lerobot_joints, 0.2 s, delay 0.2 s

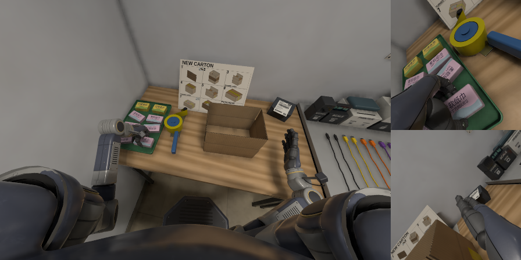R joints 63 -16 -2 101 92 -67 -5, 409 -325 933, 73 68 0, 68 -73 0, 29, tips 55 104 75, 26 143 96, 5 153 102, -18 145 97, -40 123 85. L joints 76 21 -65 98 28 -82 -16, 437 312 803, -19 3 -98, -97 17 19, 47, tips 16 -17 124, 21 -79 125, 4 -79 125, -13 -78 122, -27 -76 109. Torso joints 586. Base. Head 3 56. Camera 103 5 1435, 56 3 -83, 6 -100 0
{"right_j1.pos": 62.6, "right_j2.pos": -15.7, "right_j3.pos": -1.6, "right_j4.pos": 101.1, "right_j5.pos": 91.5, "right_j6.pos": -67.2, "right_j7.pos": -5.0, "right_grip.pos": 31, "right_thumb_x.pos": 54.9, "right_thumb_y.pos": 103.6, "right_thumb_z.pos": 74.8, "right_index_x.pos": 26.5, "right_index_y.pos": 143.1, "right_index_z.pos": 96.4, "right_middle_x.pos": 4.8, "right_middle_y.pos": 152.8, "right_middle_z.pos": 102.2, "right_ring_x.pos": -17.6, "right_ring_y.pos": 145.3, "right_ring_z.pos": 97.1, "right_little_x.pos": -40.0, "right_little_y.pos": 122.7, "right_little_z.pos": 85.4, "left_j1.pos": 76.4, "left_j2.pos": 21.4, "left_j3.pos": -65.3, "left_j4.pos": 98.5, "left_j5.pos": 27.6, "left_j6.pos": -81.7, "left_j7.pos": -16.3, "left_grip.pos": 49, "left_thumb_x.pos": 16.0, "left_thumb_y.pos": -16.8, "left_thumb_z.pos": 124.5, "left_index_x.pos": 20.7, "left_index_y.pos": -78.8, "left_index_z.pos": 125.2, "left_middle_x.pos": 4.2, "left_middle_y.pos": -78.7, "left_middle_z.pos": 125.2, "left_ring_x.pos": -12.6, "left_ring_y.pos": -77.6, "left_ring_z.pos": 121.9, "left_little_x.pos": -27.4, "left_little_y.pos": -75.5, "left_little_z.pos": 109.0, "t1.pos": 585.9, "forward.pos": 0.0, "left.pos": 0.0, "turn_left.pos": 0.0, "pan.pos": 3.5, "tilt.pos": 56.1}

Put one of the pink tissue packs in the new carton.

{"right_j1.pos": 62.6, "right_j2.pos": -15.7, "right_j3.pos": -1.6, "right_j4.pos": 101.0, "right_j5.pos": 91.6, "right_j6.pos": -67.2, "right_j7.pos": -5.1, "right_grip.pos": 30, "right_thumb_x.pos": 54.7, "right_thumb_y.pos": 104.0, "right_thumb_z.pos": 74.7, "right_index_x.pos": 26.5, "right_index_y.pos": 143.5, "right_index_z.pos": 97.2, "right_middle_x.pos": 4.6, "right_middle_y.pos": 152.9, "right_middle_z.pos": 102.2, "right_ring_x.pos": -17.5, "right_ring_y.pos": 144.8, "right_ring_z.pos": 97.5, "right_little_x.pos": -39.9, "right_little_y.pos": 122.6, "right_little_z.pos": 85.5, "left_j1.pos": 70.8, "left_j2.pos": 30.9, "left_j3.pos": -61.6, "left_j4.pos": 104.0, "left_j5.pos": 35.5, "left_j6.pos": -91.3, "left_j7.pos": -10.8, "left_grip.pos": 34, "left_thumb_x.pos": 15.0, "left_thumb_y.pos": -40.6, "left_thumb_z.pos": 119.4, "left_index_x.pos": 20.8, "left_index_y.pos": -62.9, "left_index_z.pos": 123.2, "left_middle_x.pos": 4.2, "left_middle_y.pos": -70.7, "left_middle_z.pos": 123.2, "left_ring_x.pos": -12.5, "left_ring_y.pos": -73.6, "left_ring_z.pos": 120.9, "left_little_x.pos": -27.4, "left_little_y.pos": -74.9, "left_little_z.pos": 109.0, "t1.pos": 586.7, "forward.pos": 0.0, "left.pos": 0.1, "turn_left.pos": 0.0, "pan.pos": 3.5, "tilt.pos": 56.0}
